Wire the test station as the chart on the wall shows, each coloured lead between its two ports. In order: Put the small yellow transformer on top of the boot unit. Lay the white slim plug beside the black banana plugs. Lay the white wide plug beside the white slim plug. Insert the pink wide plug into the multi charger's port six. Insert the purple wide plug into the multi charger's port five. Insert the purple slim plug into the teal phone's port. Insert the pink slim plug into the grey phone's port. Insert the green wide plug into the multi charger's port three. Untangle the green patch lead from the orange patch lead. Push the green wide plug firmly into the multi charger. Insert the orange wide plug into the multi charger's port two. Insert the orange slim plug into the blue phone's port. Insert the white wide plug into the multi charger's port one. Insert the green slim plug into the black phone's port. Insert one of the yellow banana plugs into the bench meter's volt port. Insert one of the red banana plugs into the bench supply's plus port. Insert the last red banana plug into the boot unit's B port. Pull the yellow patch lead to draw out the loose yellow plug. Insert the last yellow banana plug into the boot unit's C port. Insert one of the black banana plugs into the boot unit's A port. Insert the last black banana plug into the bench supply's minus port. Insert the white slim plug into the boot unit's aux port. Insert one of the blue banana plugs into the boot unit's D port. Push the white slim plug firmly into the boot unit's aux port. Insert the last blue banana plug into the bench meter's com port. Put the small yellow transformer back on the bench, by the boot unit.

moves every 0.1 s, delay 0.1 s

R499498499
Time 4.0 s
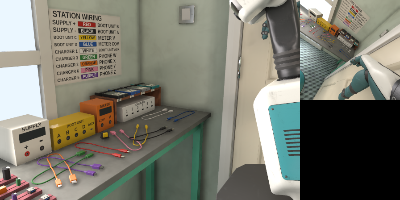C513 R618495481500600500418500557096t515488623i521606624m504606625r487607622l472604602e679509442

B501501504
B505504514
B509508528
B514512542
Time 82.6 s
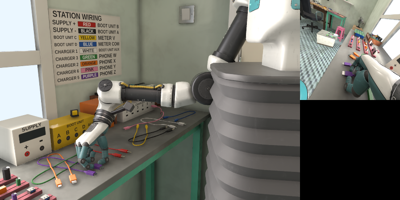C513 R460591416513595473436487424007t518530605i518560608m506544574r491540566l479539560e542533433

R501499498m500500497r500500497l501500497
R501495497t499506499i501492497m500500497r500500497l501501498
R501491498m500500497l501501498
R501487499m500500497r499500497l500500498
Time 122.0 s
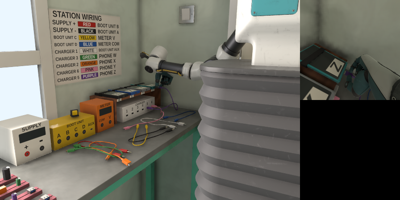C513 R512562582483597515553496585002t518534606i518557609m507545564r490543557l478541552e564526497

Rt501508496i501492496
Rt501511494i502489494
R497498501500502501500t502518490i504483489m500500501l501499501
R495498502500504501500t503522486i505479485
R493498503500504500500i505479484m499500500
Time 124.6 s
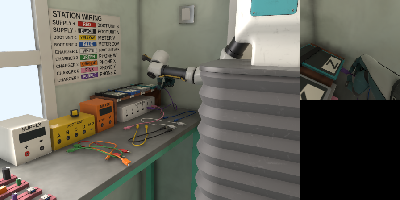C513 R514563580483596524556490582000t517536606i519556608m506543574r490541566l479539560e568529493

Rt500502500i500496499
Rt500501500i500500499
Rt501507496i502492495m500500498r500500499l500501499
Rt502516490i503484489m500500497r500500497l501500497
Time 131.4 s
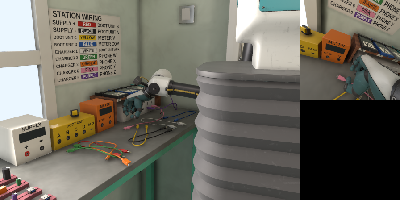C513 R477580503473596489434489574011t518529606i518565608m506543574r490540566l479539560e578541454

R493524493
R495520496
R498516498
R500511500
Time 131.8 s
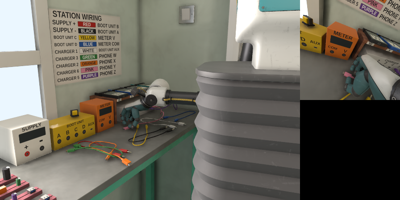C513 R475589501473596489434490575011t518529606i518565608m506543574r490540566l479539560e575541450

R500506500
R501504499t499499501
hold
hold
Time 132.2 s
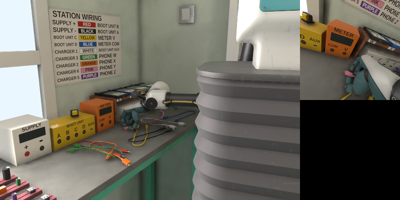C513 R475591501472595489434489575011t518529605i518565608m506543574r490540566l479539560e575541450

Rt499503502i501495500
hold
Ri500495500
Rt499503501i500495500
Ri500495500
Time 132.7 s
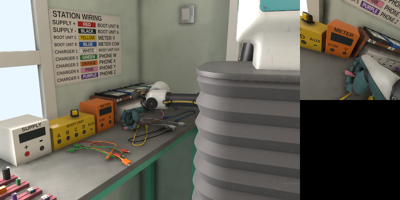C513 R475591501472595489434489575006t519531606i518561608m506543574r490540566l479539560e575541450

Rt499502501i501495500
Rt499499501i500499499
R500500500t500502499i501497497m500500499r500500498l500500498
R500496500t500505498i501494496m500500497r500500497
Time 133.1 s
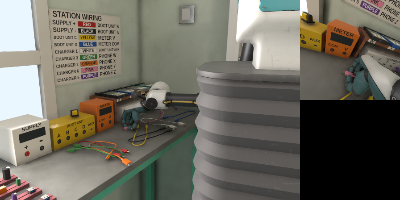C513 R475591501472595489435489575003t519533605i519558608m506543574r490540566l479539560e575541450

R500491499t499506498r500500497l501500497
R500486498i501493497m500500497r500500497
R500483498t500503499i501495498m500500497r500500497l501501498
R500483499t500502499i501496498m500500497r500500497l500500498
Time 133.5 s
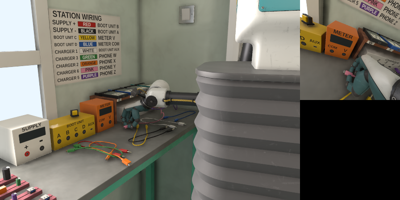C513 R475589501472596489434490575002t518534606i518558608m506544571r490540563l479539557e575541450

R500488500m500500497r500500497l500500498
Rm500500497r500501498l500500498
R500498499l500501498
hold
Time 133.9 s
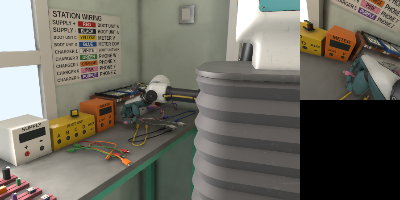C513 R475585501472595489434489575002t518534606i519558608m506544567r490540559l479540554e576541450

Rm500501499r500501499
hold
R500497499
R502490500
R504481501500501500500
R509466504500503500500
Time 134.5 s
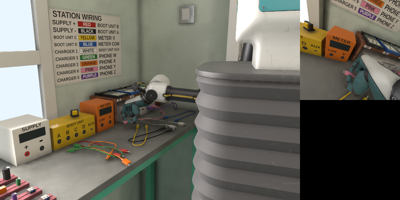C513 R475584501472595489434489575002t518534606i519558608m506545565r490541558l478541553e576541450

R513455507500505500500
R516449512500508499500
R518449516500512499500t500503498i500495498m500500499r500501499l500501499
R520449521500516500500t501504498m500500498
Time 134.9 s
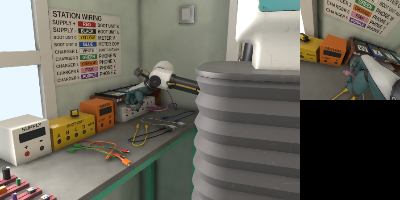C513 R480569504472595491439489579002t518534606i519558608m506545565r490541558l478541553e579541454

R523452525500520500500t500505497i501493497r499501498l500501499
R526455530500524499500t500506497l500500499
R528459534500527499500t501507496i502492495
R529465537501530499500t501508496r500501499
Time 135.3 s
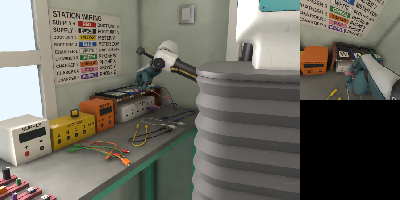C513 R488550514470595498461490591002t518534606i518557608m506545563r490542556l478542552e581539464

R531471540501532500500
R533480541500533500500
R534490541500532499500
R535502540500532499500
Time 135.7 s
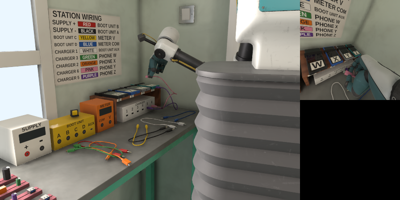C513 R500540530472595510500490599002t519534606i519557608m506545563r490543556l478542551e582534477

R533513539501529499500
R529527537501523499500t500506497i500493497m500501499
R521536534500514500500t501507496i501492496
R510542525500501500500
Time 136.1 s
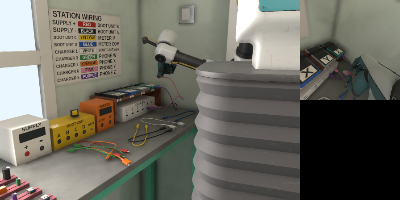C513 R512544546478596520537489592002t519534606i519557608m506545563r490543556l478542551e585528487

R501540517501491500500
R495532507501487500500t500508496
R494520502500489500500
R496509499500493500500
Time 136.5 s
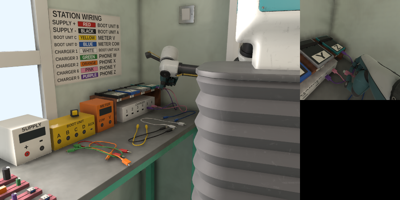C513 R514560554477596519532489594003t519534606i519557608m506545562r490543556l478542551e590527487

Rt500506496i500493496
R499499499t500504498i500496498
Rt500503498m500499501
Rr500500501
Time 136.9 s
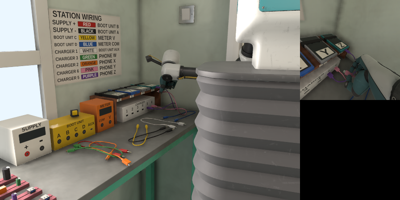C513 R513562554476596517527490596003t519534606i518557608m506545562r490543556l478542551e591528487

Rl501500501
R499498499m500500501r500499501
R496498502500502500500
R491499505499506500500
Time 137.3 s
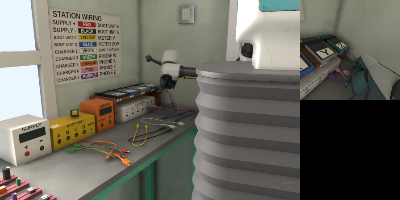C513 R513562554476596517527490596002t519534606i518557608m506545564r490543557l478542552e591528487

R484499508497512501500
R479498510496517501500
R477498511497518502500
R478499510497516502500
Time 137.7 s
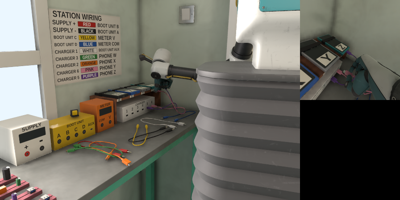C513 R507562558478596517543494590002t519534606i518557608m506545564r490542557l478542552e579529485

R484499508498510501500
R489498505
hold
R498497500
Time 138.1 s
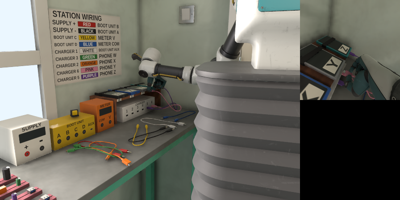C513 R501563561479596517553497585002t519534606i518557608m506545564r490542557l478542552e564528485

hold
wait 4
R501498498
hold
hold
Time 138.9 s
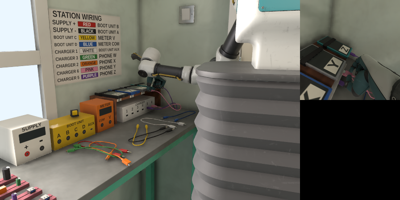C513 R501562561479596518553496585002t519534606i518557608m506545564r490542557l478542552e563528485

R501498499
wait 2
R499498500499500501500
R497498502498500501500
R496497503
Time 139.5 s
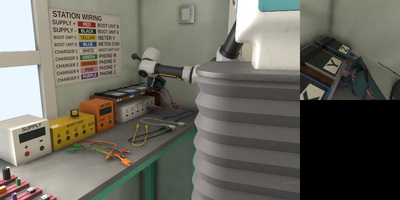C513 R501562561478596517553497585002t519534606i518557608m506545564r490542557l478542552e564528485

R496497503
R497497502500502500500
R498498501500503501500
R498498500
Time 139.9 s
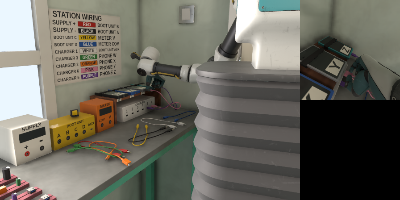C513 R499562562478596516554499584002t518534606i518558609m506545564r490542557l478542552e562527486

R498498500500501500500t501504498
Rt501505498i501494497m500500499r500501499l500500499
Rt501506497i501493496
R499499499
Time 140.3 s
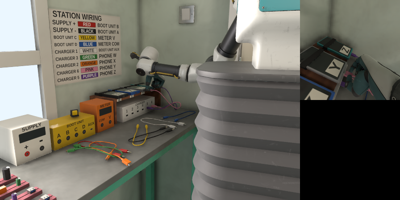C513 R499562562478596516556499583002t518534606i518558608m506545564r490543557l478542552e560527486

Rt502507496i502492495
hold
Rt502509496i502491496
hold
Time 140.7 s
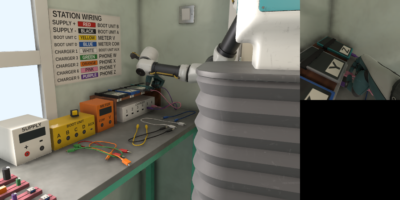C513 R499562562478596516556499583002t518534605i519557608m506545563r490543556l478542551e560527485

R497498500500501500500t502515492i503485491m500500501
R495497501500503500500t503521486i504479485
R493497502500504500500t504522486
R492497503501504501500i505478484m500500499
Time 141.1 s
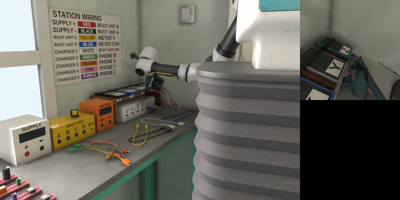C513 R499562562479596516557499582002t518534606i518557609m506545564r490543556l478542551e559526485

R491497504501503501500t504523486
R490497505501503501500
R491498505500502500500
hold
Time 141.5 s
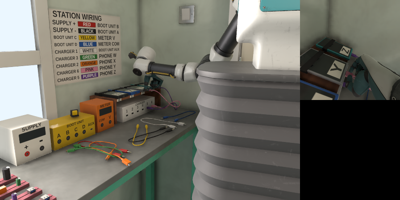C513 R497562563479596518561499579002t516535606i518558609m506545563r490543556l478542551e555525485

hold
hold
hold
hold
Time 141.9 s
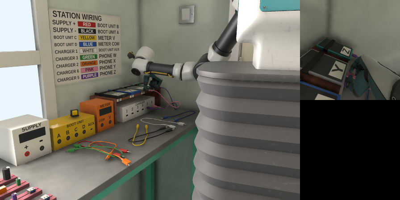C513 R497562564480596518562499579001t515535606i518558609m506545563r490543556l478542551e554525485

hold
hold
Rt508522485
hold
hold
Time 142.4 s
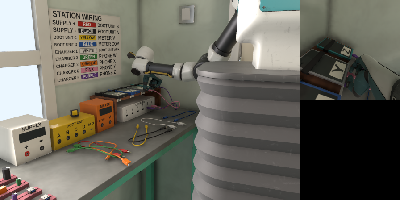C513 R497562564480596518562499579001t515535606i519557609m506545563r490543556l478542551e554525485

R497498500t504512494i502488493
R499498499t499500500i500499500
R499498498t500498500i500502500
R500497498t500495501i500504500
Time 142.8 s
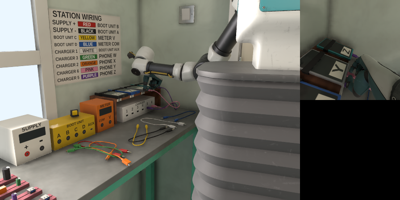C513 R496562564479596518562499579002t515535606i518557609m506545563r490543556l478542551e554525485

R501493497t501494500i500507499m500499503r500499502l500499501
R504487495t501498500i500503499m500499505r500500503l500499504
R510481488500498500500t501496500i499506499m500499507r500498505l500499503
R515480478501495500500t501497500m500500506r500499504l501498503
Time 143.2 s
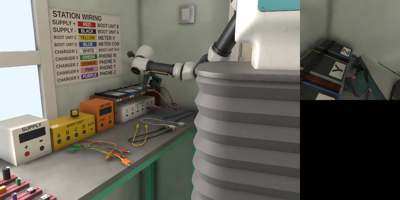C513 R497560563479596518561499579009t515529606i518563609m506544565r490542558l478541553e555525485

R517483464502494499500m500500505r500500503l501498503
R515489451503495499500t501499500m500500504r500500502l501499503
R507499444503499498500t501500500r500500502
R499509441503503497500r500500502l500500502
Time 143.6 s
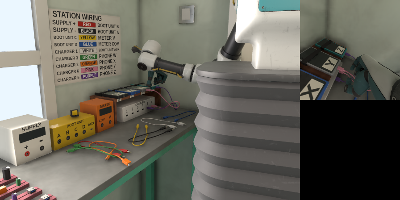C513 R503554552479596519556496583014t516526606i517567608m506543573r490542563l479539557e566530482

R490518443503508496500r500500502
R485522446502512497500
R481522452502514498500r500499501l500501501
R482519458501513499500
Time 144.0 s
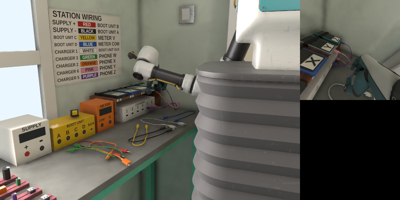C513 R501560530484596524563491577014t517527606i517568608m506543574r490542565l478538559e561537462

R486514469500510499500r500499501
R491509479500507500500
R496503490
hold
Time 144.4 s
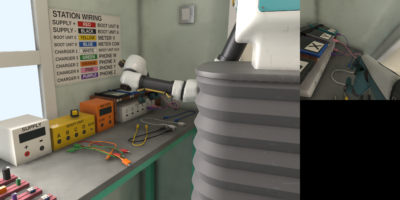C513 R496566517489596527573489567014t517527606i517568608m506543574r490540566l478539559e553537450

R500499499
hold
hold
B501504503
B504513511
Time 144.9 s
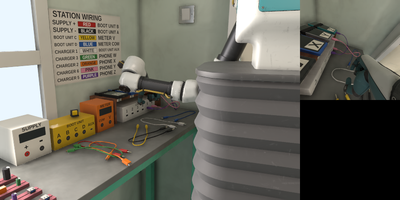C513 R496567517489596528574489566014t517527606i517568608m506543574r490540566l478539560e552537450

B508527522
B512540533
B515550542
B517556547
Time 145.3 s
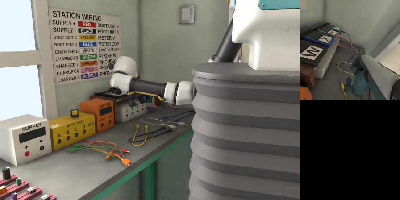C513 R484567504487596526570490571014t517527606i517568608m506543574r490540566l478539560e543537439

B517559548
B516556546
B514548541
B511538532
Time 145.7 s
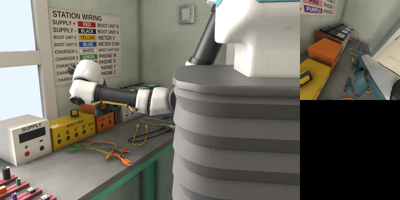C513 R455567469484596525559489580014t517527606i517568608m506543574r490540566l478539560e524537415

B507525521
B503511509
hold
hold
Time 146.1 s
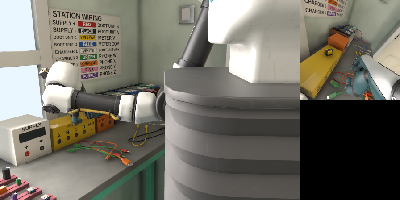C513 R444566451483595524554489583014t517527606i517568608m506543574r490540566l478539560e517537402

hold
hold
hold
hold
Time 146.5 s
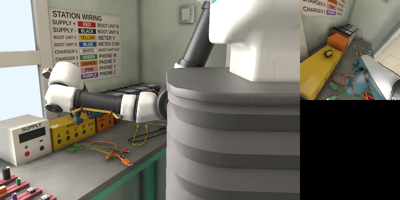C513 R445567453482596524554489583014t517527606i517568608m506543574r490540566l478539560e517537402

hold
hold
R500505499500504500500
R497512496500509500500
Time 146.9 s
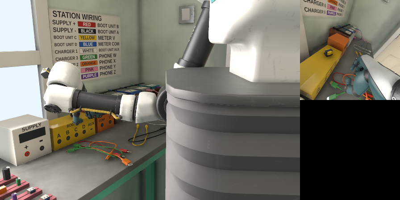C513 R445567452482596524554489583014t517527606i517568608m506543574r490540566l478539560e516537402

R492521495501518499500
R488526495501523499500
R487525496501524499500
R488520497501521499500
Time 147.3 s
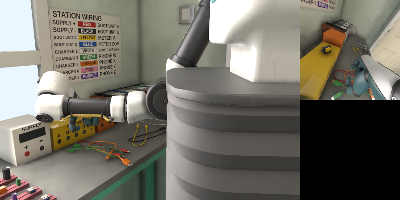C513 R442574451489595528570488571014t517527606i517568608m506543574r490540566l478539560e508533402

R492512498500516499500
R496507498500510500500
R500502499500505500500
hold
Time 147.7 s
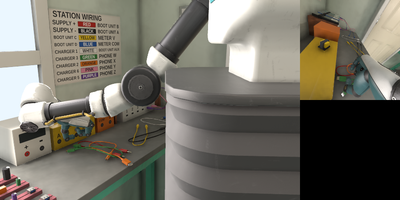C513 R439581450496595530584487553014t517527606i517568608m506543574r490540566l478539560e495525403

hold
hold
hold
R496511503500500501500
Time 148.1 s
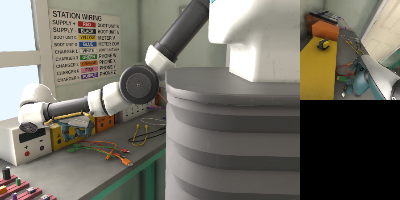C513 R439581451497595530585486552014t517527606i517568608m506543574r490540566l478539560e495525404

R492522507
R494523506
R498516502
R501510499
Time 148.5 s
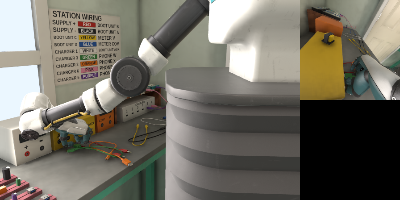C513 R437589453497595530585487551014t517527606i517568608m506543574r490540566l478539560e489520405

R502505498
hold
R502501498
Rt500505501i501494500
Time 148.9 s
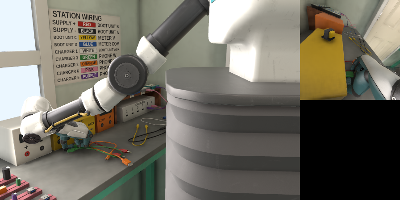C513 R437591453496595530585487551014t518527606i517568608m506543574r490540566l478539560e488519405

hold
Ri501494500
Ri500494499
Rt499500500i500497499
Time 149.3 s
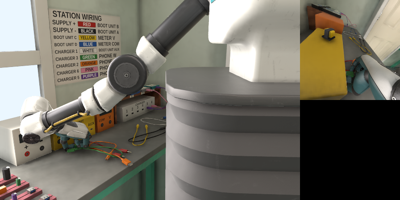C513 R436591452496595530585487552007t518531606i518562608m506543574r490540566l478539560e488519405

R502497499t499500499i500496498r500500499
R502493499t499504498i501493497m500500497r500500497l501500498
R502489499t500507497i502491496
R502486498t500505498i501494498m500500497r500500497l501500497
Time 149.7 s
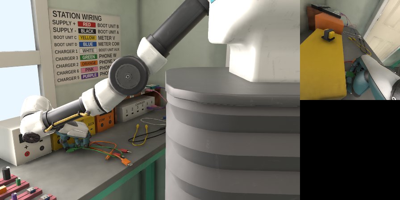C513 R437590453496595530585487551005t518531606i518559608m506543572r490540564l479539558e488519405

R501484498t500502499i501497499m500500497r500500497
R501483498m500500497r500500497l500500498
R501487499i500496498m500500497r500500497l500500498
Rm500500497l500500498
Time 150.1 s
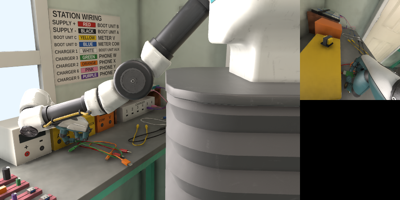C513 R437584452496595530585487552005t519532606i519559608m506543568r490540561l479540556e491522405

hold
Ri501496498m500501498r500501499l500501499
hold
hold
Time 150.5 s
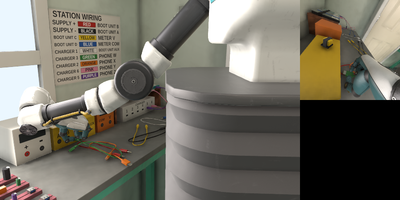C513 R437584452496595530585487552005t519532606i518559608m507544565r490541559l479540554e492522405

Rr499501499l500501499
R501495498500497500500
R501491497500492500500
R502482495499485500500
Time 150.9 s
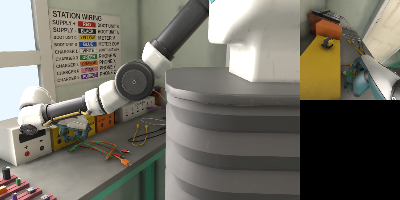C513 R437583452495595530583487554005t519532606i518559608m507544565r490542558l478541553e492523404

R503472496499479500500
R504460500499476501500
R503451503500474501500t499502498i501495497m500500499r500501499l500500499
R501444503500475501500t499503498i501494497
